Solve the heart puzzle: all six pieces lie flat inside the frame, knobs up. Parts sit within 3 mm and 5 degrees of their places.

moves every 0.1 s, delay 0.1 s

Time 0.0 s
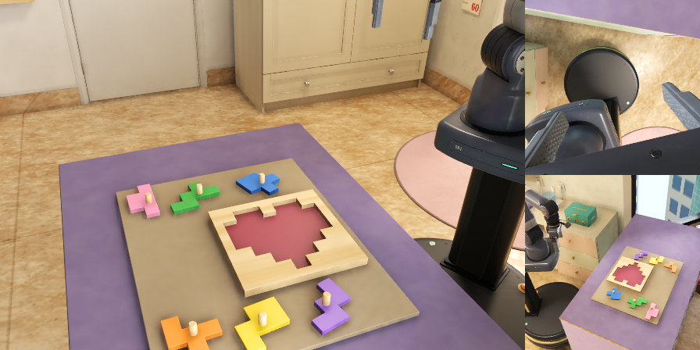C533 R574575510500600500427500569110e655499522

hold
B502502496
B507507484
B515513469
B522518455
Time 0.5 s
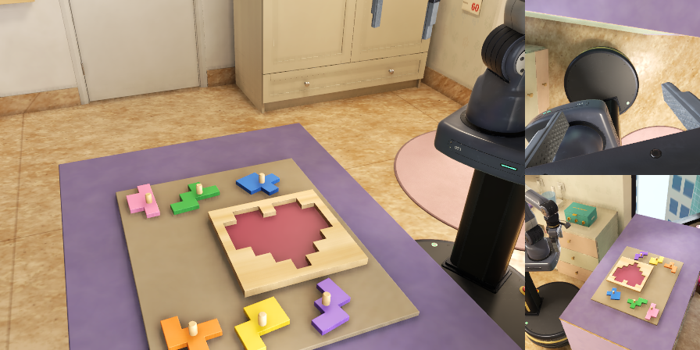C533 R573575511500600500430500571110e655499520

B528522444
B532525436
B534527432
B534528430
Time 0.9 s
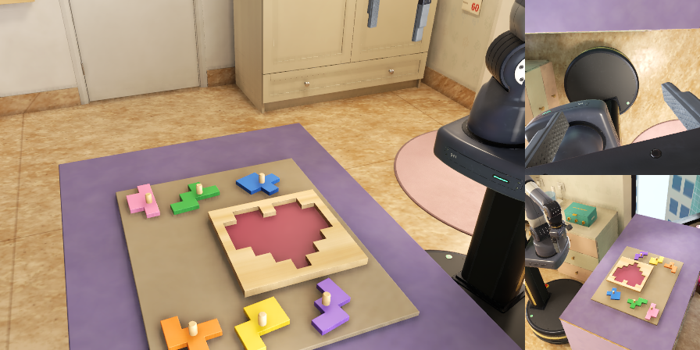C533 R569575509500600500441500581110e652499505

B532526435
B529523440
B524519451
B517514464
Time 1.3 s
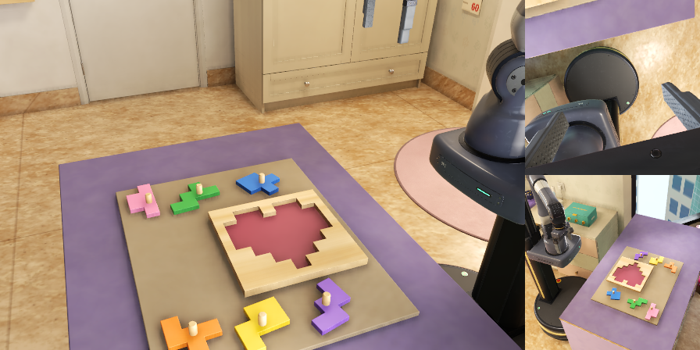C533 R564575507500600500458500591110e644499488

B510509478
hold
hold
hold
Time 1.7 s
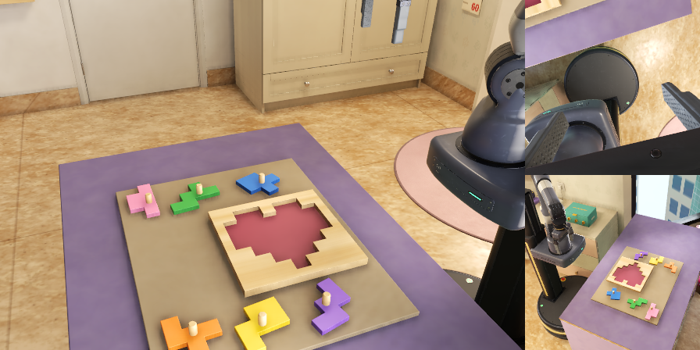C533 R562575508500600500465500594110e641499482

hold
hold
R488506495500498500460
R474513489500497500460
R460520484500495500460
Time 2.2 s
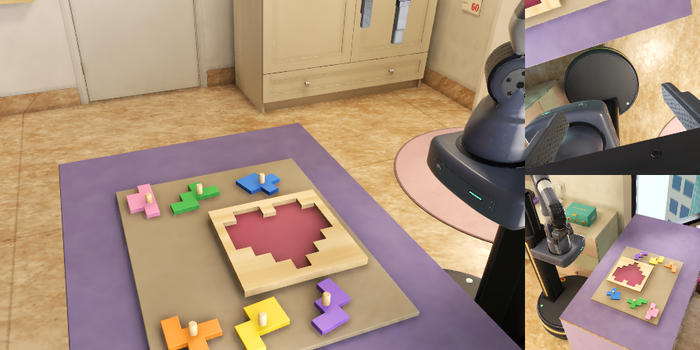C533 R561576507500600500464500593105e639499483

R451525480500494500460
R447528478500493500460
R446529478499493500460
R447530479499493501460
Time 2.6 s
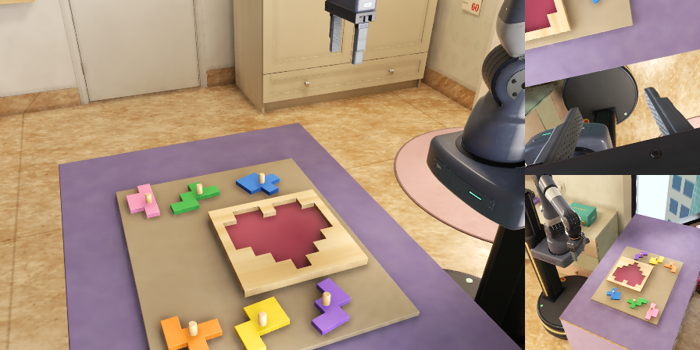C533 R544585500501600500457500590073e619498487

R448530479500494501466
R448530479500493501500
R449530480499493501500
R449533480499493501500
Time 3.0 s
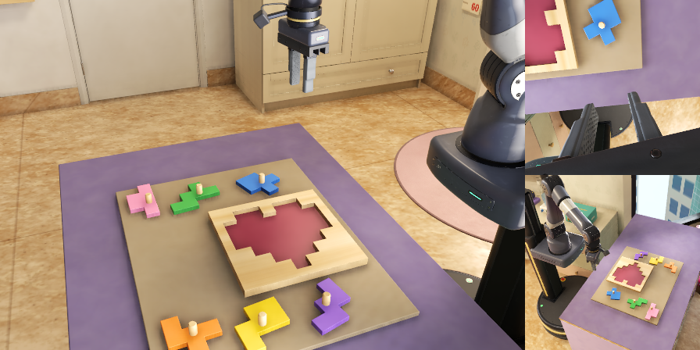C533 R518600490501600500447500585033e594505487

R450534479500493501500
R451534479500494501500
R453535480500494501500
R453537481499493501500
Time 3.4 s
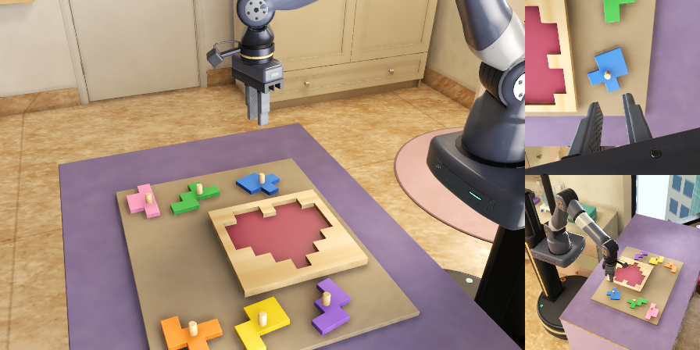C533 R496615481501600500439501579026e571518484

R454538481499493501500
R458537483500494501500
R464534485500494501500
R473527490500496501500
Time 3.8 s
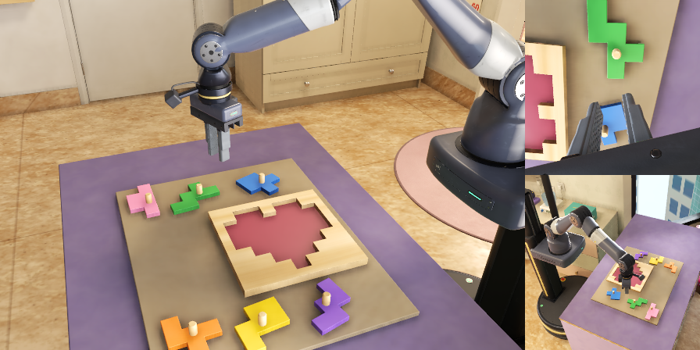C533 R476631472501600500432501573026e553538479

R482519493499497501500
R491509497
R497502499
R500498500500500501500
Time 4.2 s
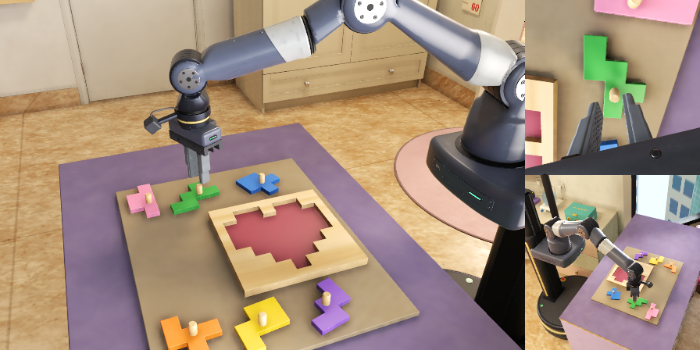C533 R467640469501600499428501569026e546551478

hold
R500500501
R499506502501500501500
R499511503
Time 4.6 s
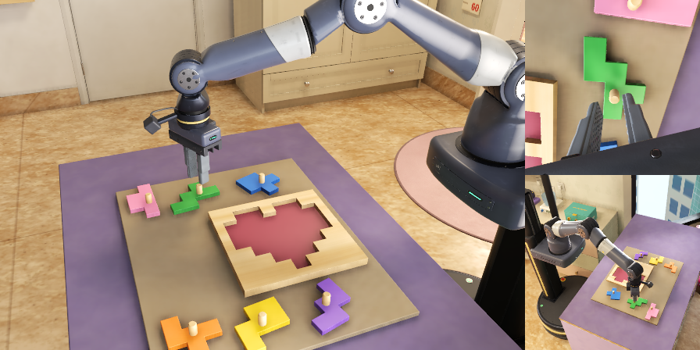C533 R467640469500600499428501569026e546551477

R501515501500500501500
R501516501
R501512500
R500506500500500500474
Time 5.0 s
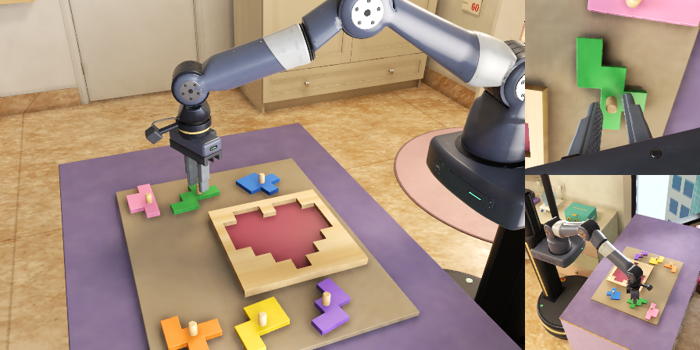C533 R467647469499600500428499569026e544554477

R501502500
hold
hold
hold
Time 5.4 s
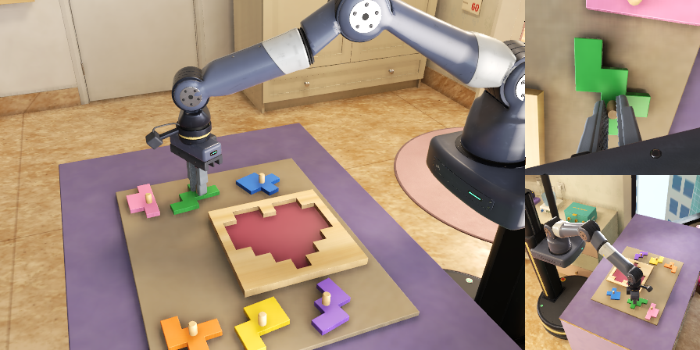C533 R467649469499600500428499569012e544555477

hold
R501498501
R501490501
R502481500
R504476499500502500500
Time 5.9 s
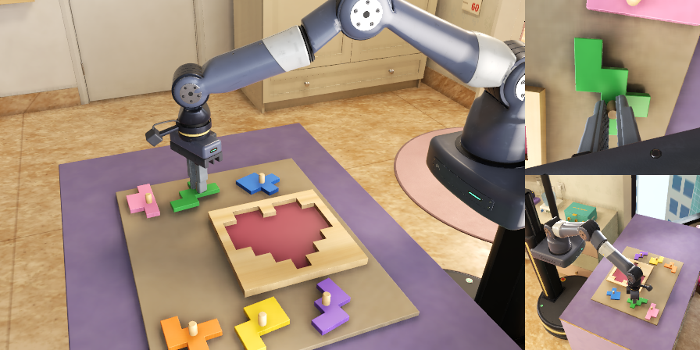C533 R467646469499600500428499569011e544554477

R507476497500505500500
R513481493500510500500
R521486489500517500500
R530491485500524500500
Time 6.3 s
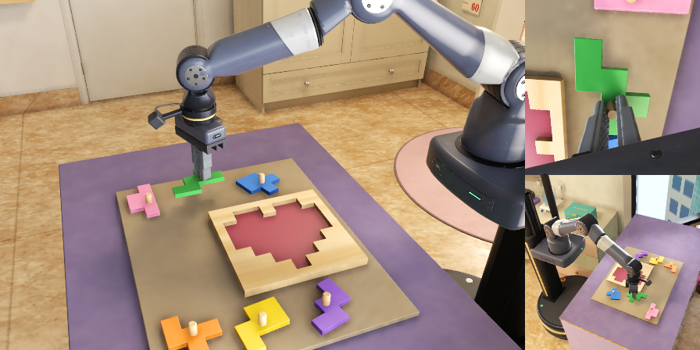C533 R471637467499600500437499577011e548547477

R536495482500529500500
R538496480500531500500
R538496480500531499500
R539497480500532499500
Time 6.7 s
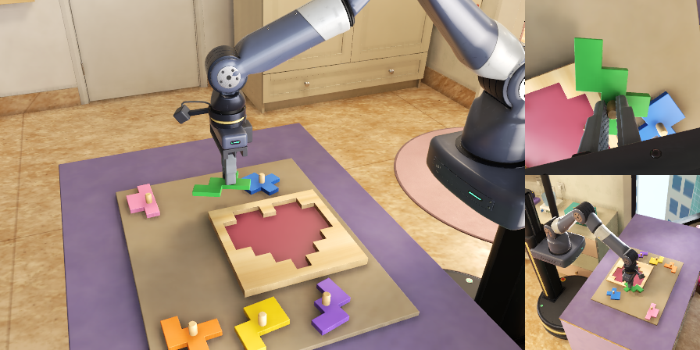C533 R486635459499600501476499597011e557534473

R538499481500532500500
R538499481500531500500
R539499480499531500500
R538500480499531500500
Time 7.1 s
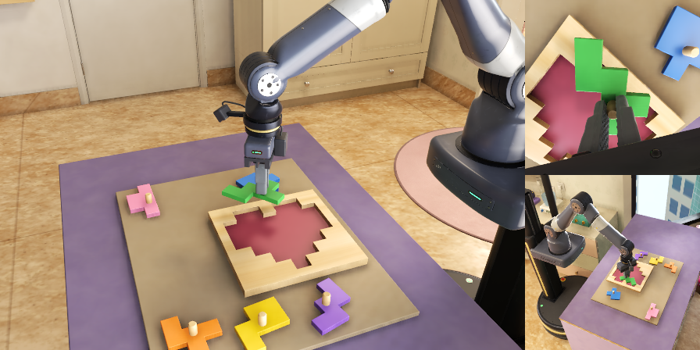C533 R503635450499600501523499597011e566525468

R538501481500531500500
R535502482500529499500
R530503485500524499500
R521506490500518500500
